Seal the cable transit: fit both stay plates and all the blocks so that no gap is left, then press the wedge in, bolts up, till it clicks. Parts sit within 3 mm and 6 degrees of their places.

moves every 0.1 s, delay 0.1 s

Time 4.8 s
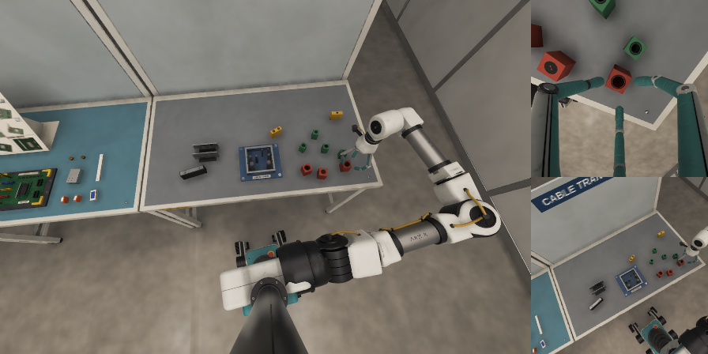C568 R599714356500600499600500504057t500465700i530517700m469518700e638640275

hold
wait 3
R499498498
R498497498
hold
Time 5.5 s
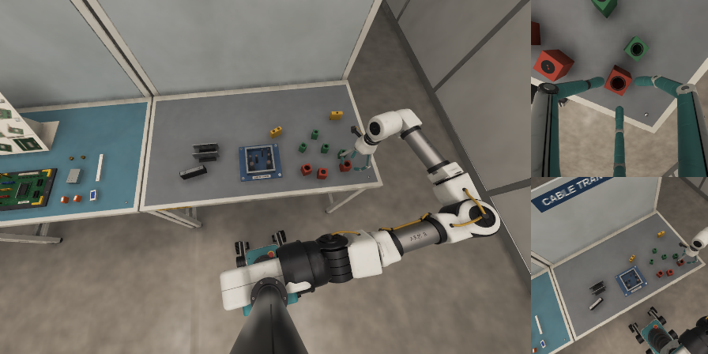C568 R599715356500600500600500505057t500465700i530517700m469518700e638639275

hold
hold
R497500500500499500500
R495501501501498500500
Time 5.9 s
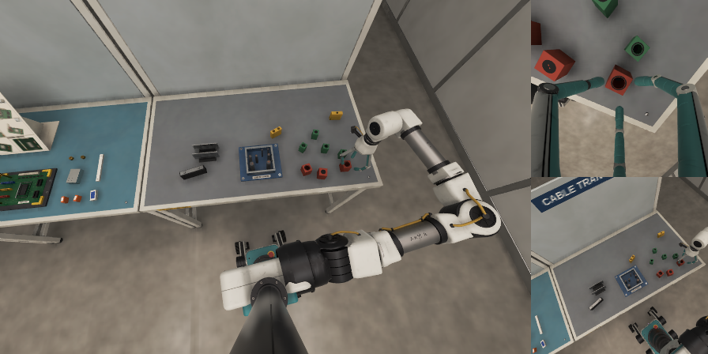C568 R599715356500600500600500505057t500465700i530517700m469518700e638640276

R494504502501497500500
R494507502
R496511501
R498513500
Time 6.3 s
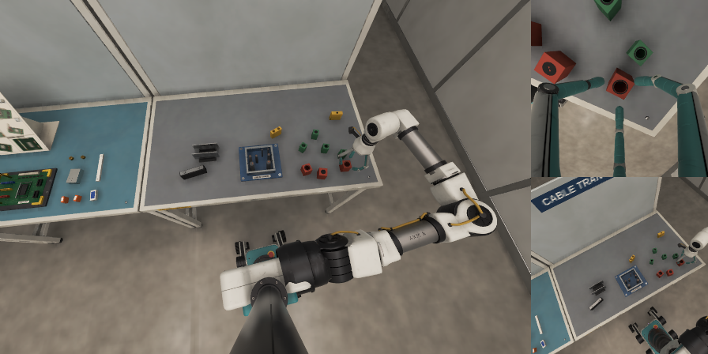C568 R597717357500600500600500507057t500465700i530517700m469518700e638642277

R499513499
R499511499
hold
R499503499
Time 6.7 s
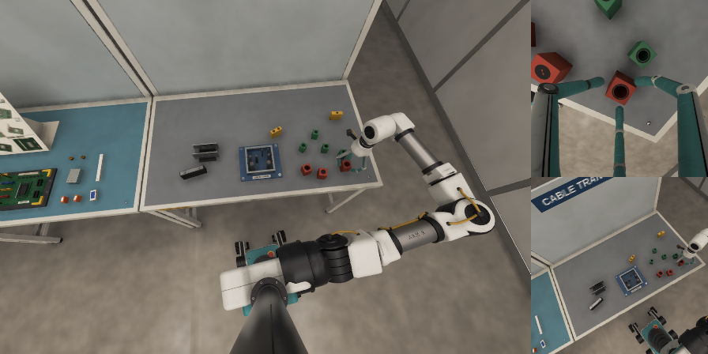C568 R597721357500600500600500507057t500465700i530517700m469518700e637643277

hold
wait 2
Rt500506500i495497500m505497500
Rt500512500i490494500m510494500
Rt500513500i489494500m511494500
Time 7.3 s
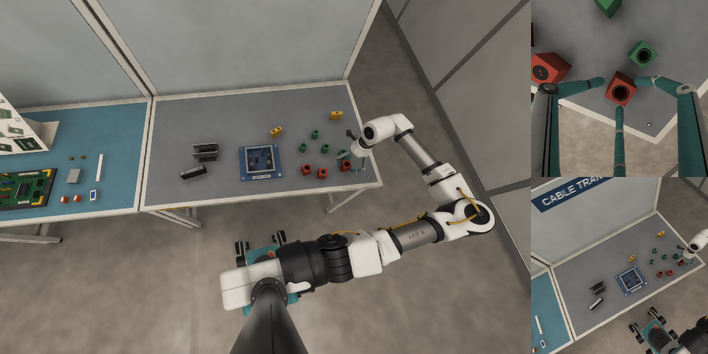C568 R597722357500600500600500507051t500468700i528516700m472516700e637643277

Rt500502499i497499499m502499499
Rt500501498i493497497m506497497
Rt500502498i491496497m508496497
R499498499t500506499i489495498m510495498
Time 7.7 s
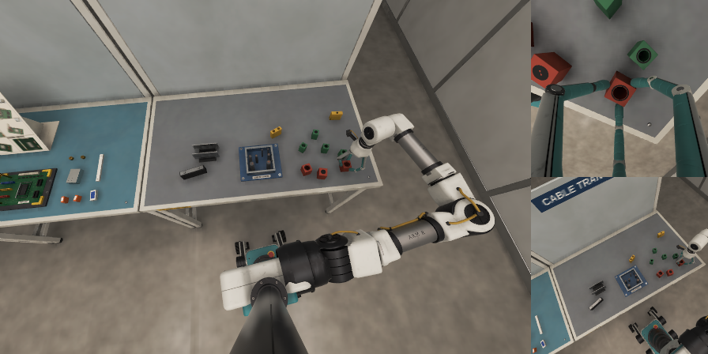C568 R597722357500600500600500507041t500475699i524513699m475513699e637643277

R499496499i490496498m510496498
R499493499
R499488499i490496497
R499480499m511497498
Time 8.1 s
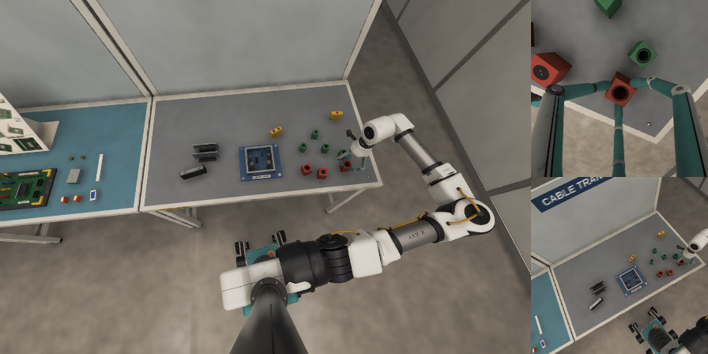C568 R597721357500600501600500507039t500477699i524512700m475512699e637642277

R499470499t500503499
R496459499500496499500
R491449499500490499500
R479450498500484500500e494544524
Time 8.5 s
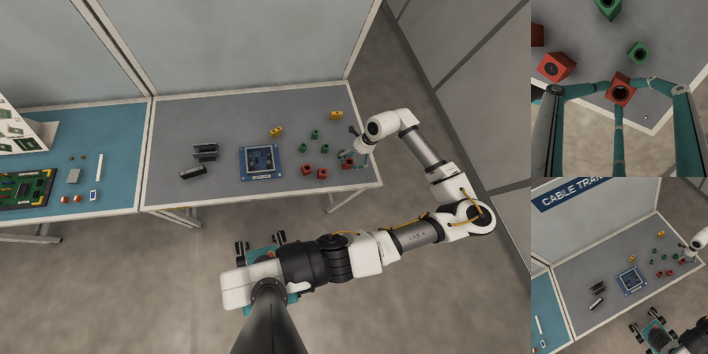C568 R597711357500600501600500510038t500477698i524512699m476513699e637644278

R463458498499479500500i489498497e486559540
R448471497499476500500e479555549
R438482498500475499500i489498498e477533548
R433490497500474499500e477513544
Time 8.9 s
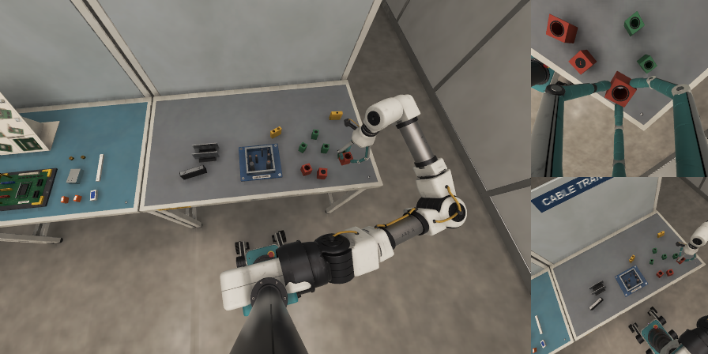C568 R585698356499600500594500533038t500477698i524512699m475513699e631661292

R431495496500474499500e477502541
R430497496500473500500m511497497e475499541
R430498497500473500500e471499542
R430499497500473500500e468498542
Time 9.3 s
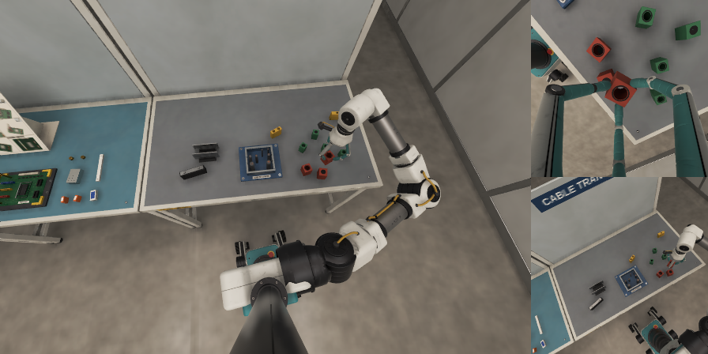C568 R562697356501600501580499560038t500478698i524513700m475513699e623662307

R430499496500474500500e466494541
R430499496500474501500m511498498e466487538
R430498496500474501500e465480536
R431498496500473501500e465474533
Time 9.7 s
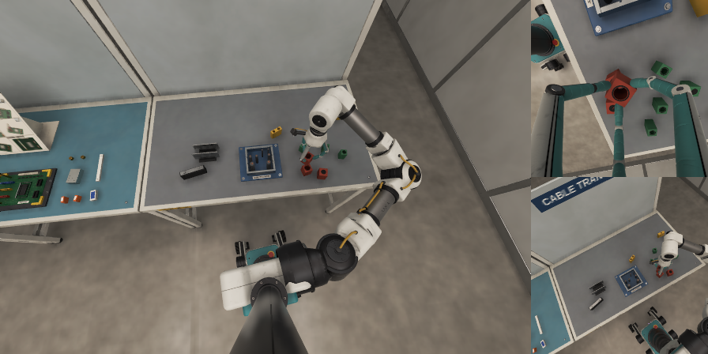C568 R539697355501600501558499582039t500478698i524513700m476513699e610658322

R431498496500473501500e463470531
R431499496500473501500t500502500e460467529
R431499496500474500500m511497497e455465528
R431499496500474500500e453471526
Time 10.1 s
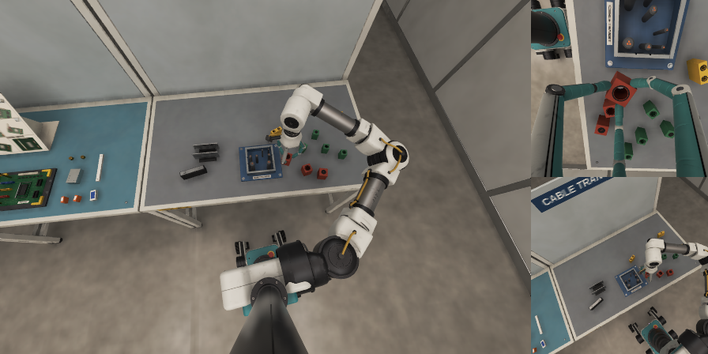C568 R516697354501600500529500596039t500478698i524513700m476513699e595647333

R433499496500475500500i489498497
R438499496500476501500
R446501497500479501500
R456503497500484501500
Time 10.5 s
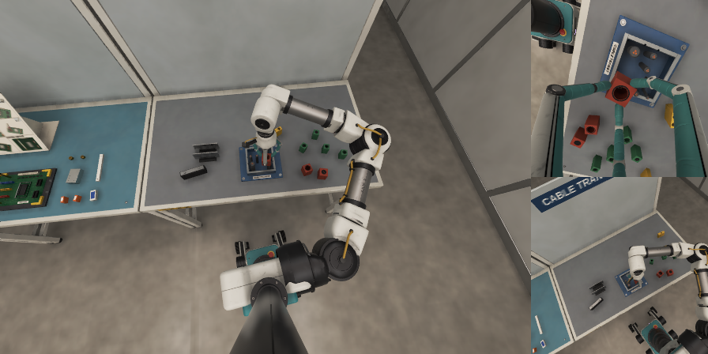C568 R495697353501600500501500600039t500478699i524513699m476513699e578642341

R467505498
R477505498
R487503498501499501500t500501500
hold
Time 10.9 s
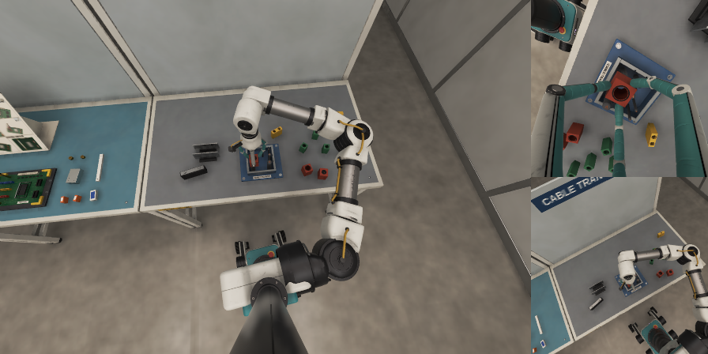C568 R484699353501600500490500599039t500478699i524513699m476513699e570643344

Rm511498497
hold
hold
hold
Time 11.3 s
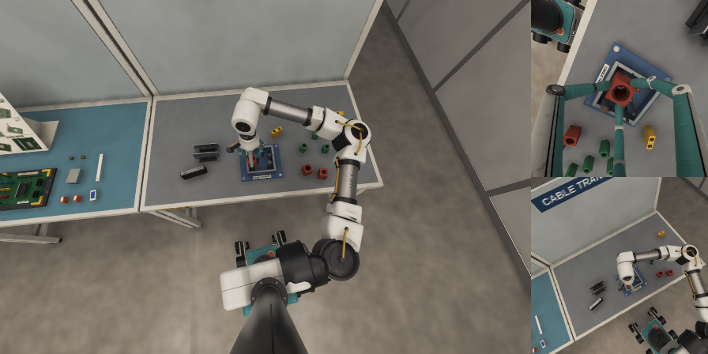C568 R483699353500600500490500599039t500477699i524513699m476513699e570643344

hold
hold
Ri488498498
R500499498m511498498
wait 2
Ri488498497
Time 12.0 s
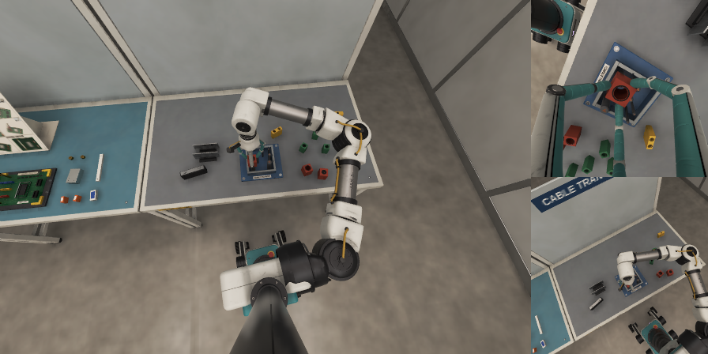C568 R484699352500600500490499599039t500477699i524513700m475513699e570643344

hold
R499499499499500500500
R498499501498499500500
R498501501497499500500
R498504501
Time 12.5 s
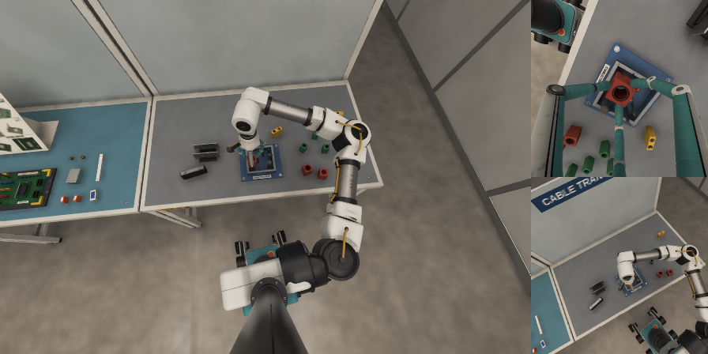C568 R483700353500600499489501599039t500477699i524513700m475513699e570644344

R499507500
R500510499
R500511498
R500512498
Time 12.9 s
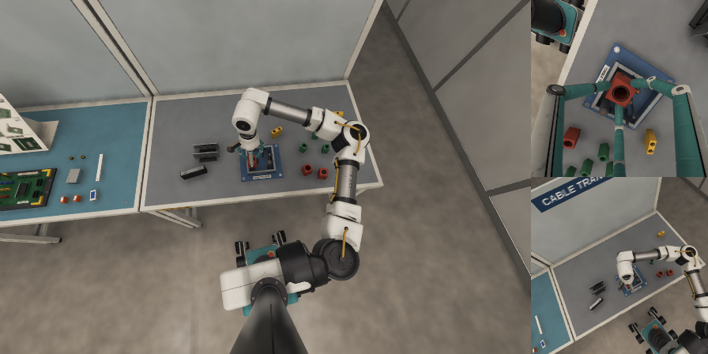C568 R483703353500600497489503599039t500477699i524513700m475513699e570646344

R500512499
R500511499
R499511499
R499511499
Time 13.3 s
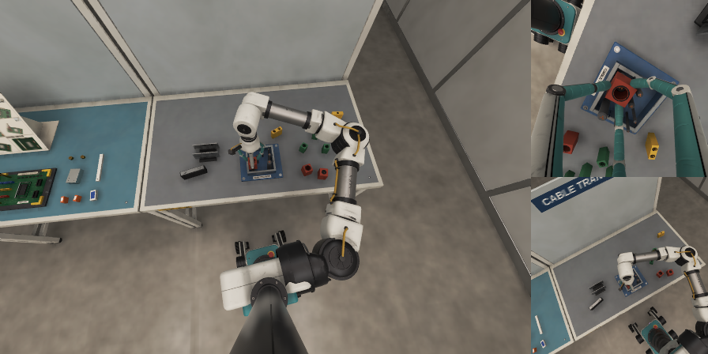C568 R483707353500600498489502599039t500477699i524513700m475513699e570648344

R499512499
R500512499
R500512499
R499514499
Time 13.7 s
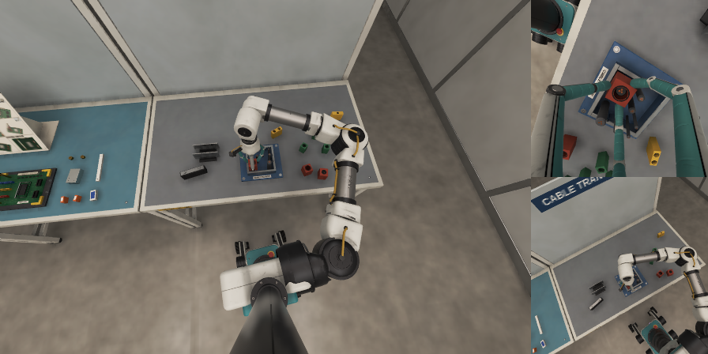C568 R484711353500600498489502599039t500477699i524513700m475513699e571650344

R499515498
R499514498
R499512498
R499510499
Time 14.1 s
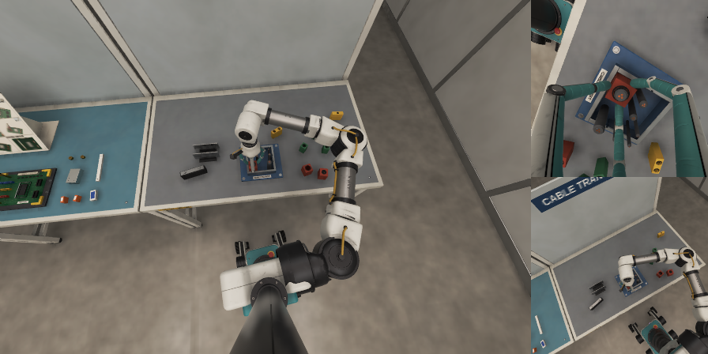C568 R483717353500600497489502599039t500477699i524513700m475513699e571653344

R499509499
hold
R499502498
hold
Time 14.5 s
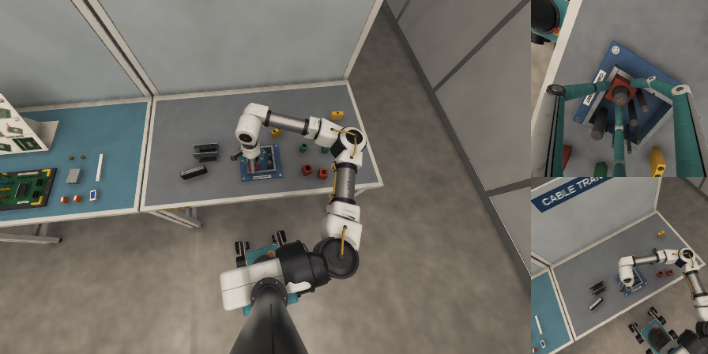C568 R483719353500600497489502599039t500477699i524513700m475513699e571654343

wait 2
R499498499i493499499m507499499
Rt500501500i499500500m501500500
R499497499t500499500i501500500m499500500
R499495499t500498500i501501500m499501500
R499488499t500497500i501501500m499501500
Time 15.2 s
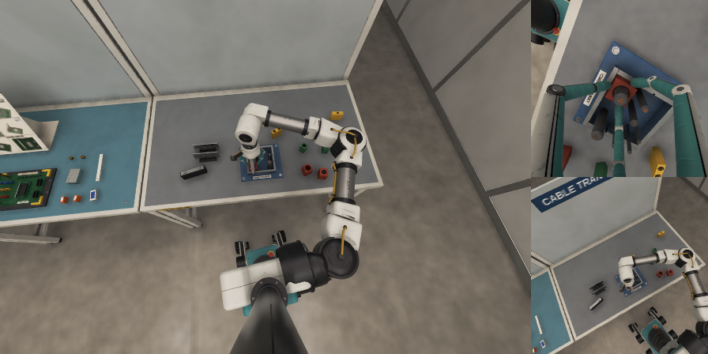C568 R483719353500600498489502599042t500477699i525514700m474514700e571654344

R500480499t500497500i502502500m498502500
R505467498500499500500t500491500i506504499m494504499e507482498
R513460498501498500500t500491501i505503500m496503500
R531465498501497500500i503502500m498501500
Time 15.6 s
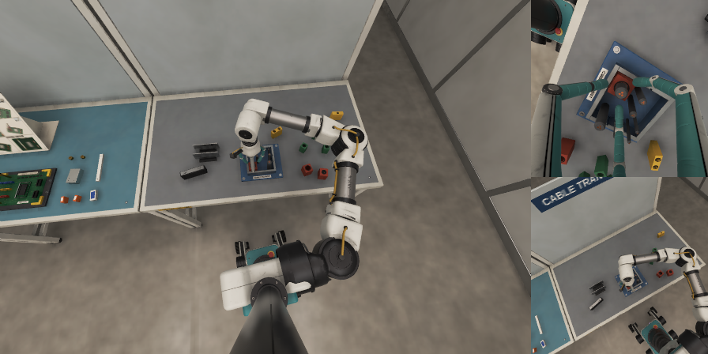C568 R485710353500600498488502599055t500468699i530517699m469517699e572649343

R547478497501496500500t500497500m501500500
R560490497500495500500m501500500
R564495497500494499500
R565498496500494499500
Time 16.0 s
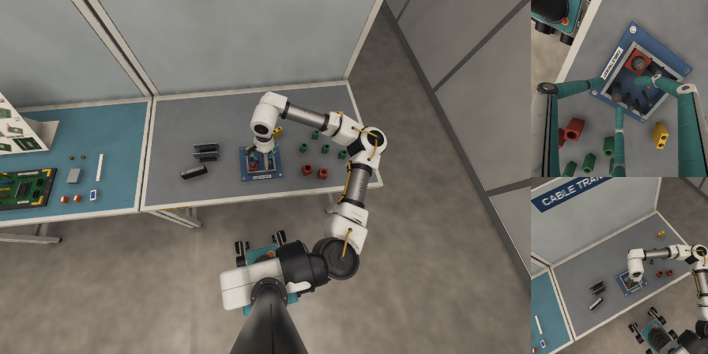C568 R503705353499600499483501598057t500465699i531518700m470518699e589648337

R564498496500494499500
R565499496500494499500
R565499497500494499500
R564501497501494499500
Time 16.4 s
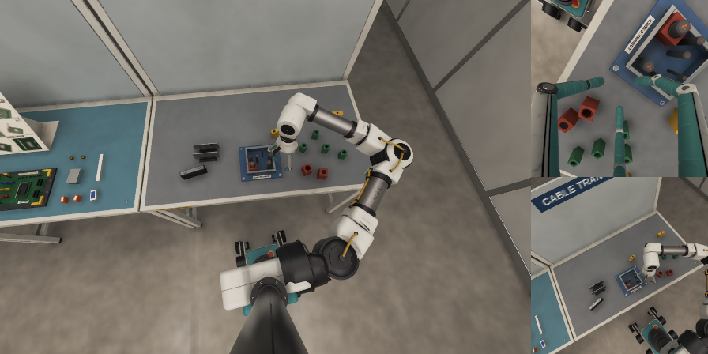C568 R524705352500600499476501597057t500465699i531518700m470518699e607649325

R562505497501494499500
R556513497501494499500
R547521497500495499500
R534524497
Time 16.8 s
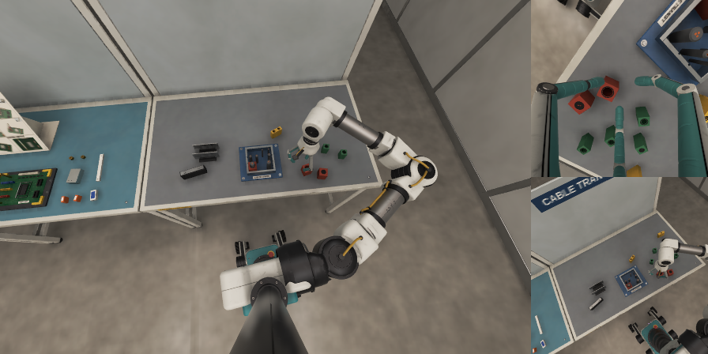C568 R544708352500600500469500595057t500465699i531518700m470518699e621651311

R522523498500498499500
R511515498
R504507498500499500500
R500501499
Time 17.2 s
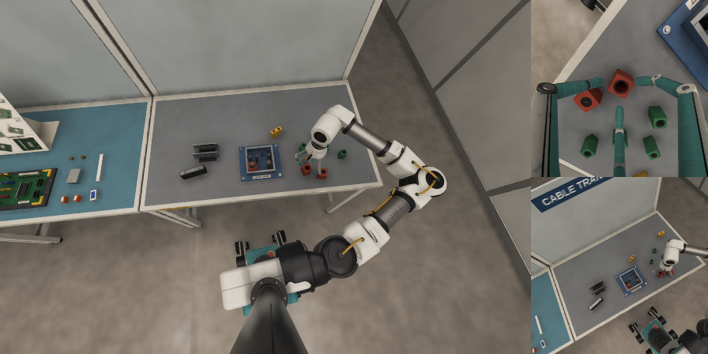C568 R549715351500600500467500594057t500465699i531518700m470518699e624653306

hold
hold
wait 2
R499505500500499500500e501498498
R498511501
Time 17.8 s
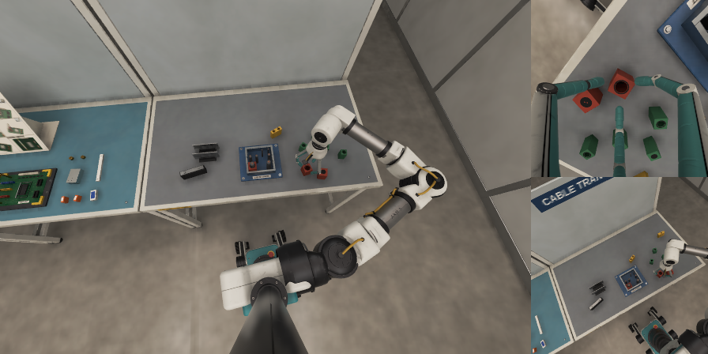C568 R550715351500600500467500594057t500465699i531518700m470518699e625652306

R498515501500498500500
R498516500
R499513499
R499509499
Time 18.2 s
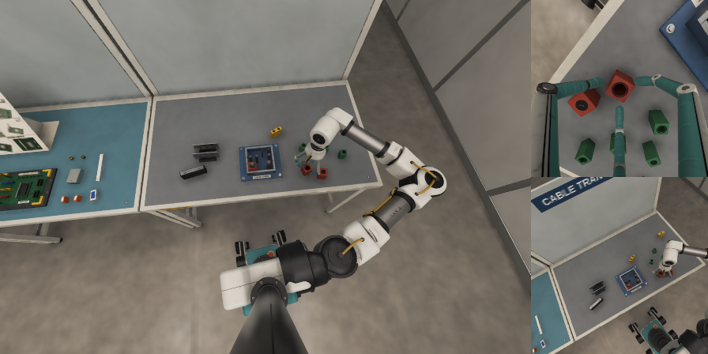C568 R549720352500600500465501594057t500465699i531518700m470518699e624653306

hold
hold
hold
hold
